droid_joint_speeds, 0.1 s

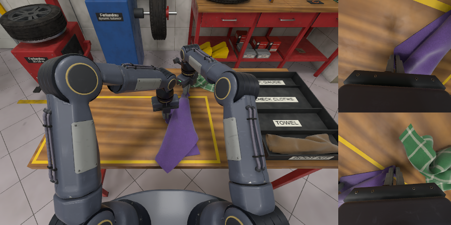R joints -13 66 -1 41 -19 77 -28, 653 -89 20, 0 0 -100, 71 -70 0, 7. L joints -20 48 7 86 -28 58 53, 493 17 16, 0 0 -100, 18 -98 0, 4. Torso joints 430. Base. Head 0 52. Camera 48 0 616, 61 0 -79, 0 -100 0

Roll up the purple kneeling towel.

[0.00, 0.00, 0.00, 0.00, 0.00, 0.00, 0.00, 0.96, 0.02, 0.02, 0.02, -0.05, 0.03, 0.05, -0.03, 0.97, 0.000, 0.000, 0.000, 0.00, 0.00, 0.00]
